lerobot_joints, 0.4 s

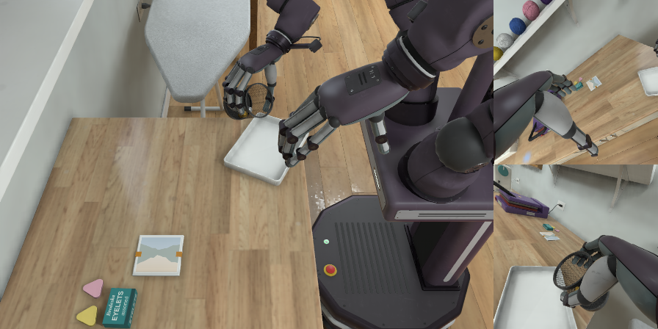R joints 44 28 71 120 106 -12 -134, 507 41 113, 15 41 -90, 81 48 35, 64, tips 14 3 140, 21 80 140, 4 83 141, -13 86 136, -28 84 121. L joints 16 -22 9 95 -9 67 -13, 393 410 360, 0 0 -100, -100 0 0, 114, tips 15 24 137, 21 -109 141, 4 -109 141, -13 -110 136, -28 -111 118. Torso joints 480. Camera 521 845 811, 0 -66 -75, -100 0 0
{"right_j1.pos": 44.4, "right_j2.pos": 28.2, "right_j3.pos": 70.9, "right_j4.pos": 119.8, "right_j5.pos": 106.3, "right_j6.pos": -12.2, "right_j7.pos": -134.3, "right_grip.pos": 56, "right_thumb_x.pos": 14.3, "right_thumb_y.pos": 2.6, "right_thumb_z.pos": 139.8, "right_index_x.pos": 20.8, "right_index_y.pos": 79.6, "right_index_z.pos": 140.3, "right_middle_x.pos": 4.4, "right_middle_y.pos": 82.8, "right_middle_z.pos": 140.7, "right_ring_x.pos": -12.7, "right_ring_y.pos": 86.2, "right_ring_z.pos": 135.8, "right_little_x.pos": -27.7, "right_little_y.pos": 84.2, "right_little_z.pos": 120.6, "left_j1.pos": 15.9, "left_j2.pos": -21.9, "left_j3.pos": 8.9, "left_j4.pos": 95.0, "left_j5.pos": -9.3, "left_j6.pos": 67.3, "left_j7.pos": -12.6, "left_grip.pos": 100, "left_thumb_x.pos": 15.0, "left_thumb_y.pos": 24.4, "left_thumb_z.pos": 137.4, "left_index_x.pos": 21.1, "left_index_y.pos": -109.2, "left_index_z.pos": 140.6, "left_middle_x.pos": 4.0, "left_middle_y.pos": -109.3, "left_middle_z.pos": 140.5, "left_ring_x.pos": -12.6, "left_ring_y.pos": -110.0, "left_ring_z.pos": 135.9, "left_little_x.pos": -28.1, "left_little_y.pos": -111.1, "left_little_z.pos": 118.1, "t1.pos": 480.3}

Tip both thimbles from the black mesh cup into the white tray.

{"right_j1.pos": 29.6, "right_j2.pos": 20.9, "right_j3.pos": 63.1, "right_j4.pos": 123.6, "right_j5.pos": 71.0, "right_j6.pos": -15.8, "right_j7.pos": -107.0, "right_grip.pos": 43, "right_thumb_x.pos": 12.4, "right_thumb_y.pos": 40.7, "right_thumb_z.pos": 133.9, "right_index_x.pos": 20.0, "right_index_y.pos": 59.8, "right_index_z.pos": 136.3, "right_middle_x.pos": 3.9, "right_middle_y.pos": 69.8, "right_middle_z.pos": 138.2, "right_ring_x.pos": -12.3, "right_ring_y.pos": 79.5, "right_ring_z.pos": 135.3, "right_little_x.pos": -27.1, "right_little_y.pos": 80.9, "right_little_z.pos": 120.8, "left_j1.pos": 15.9, "left_j2.pos": -21.9, "left_j3.pos": 8.9, "left_j4.pos": 94.9, "left_j5.pos": -9.3, "left_j6.pos": 67.3, "left_j7.pos": -12.6, "left_grip.pos": 100, "left_thumb_x.pos": 15.0, "left_thumb_y.pos": 24.4, "left_thumb_z.pos": 137.4, "left_index_x.pos": 21.1, "left_index_y.pos": -109.2, "left_index_z.pos": 140.6, "left_middle_x.pos": 4.0, "left_middle_y.pos": -109.3, "left_middle_z.pos": 140.5, "left_ring_x.pos": -12.6, "left_ring_y.pos": -110.0, "left_ring_z.pos": 135.9, "left_little_x.pos": -28.1, "left_little_y.pos": -111.1, "left_little_z.pos": 118.1, "t1.pos": 480.2}
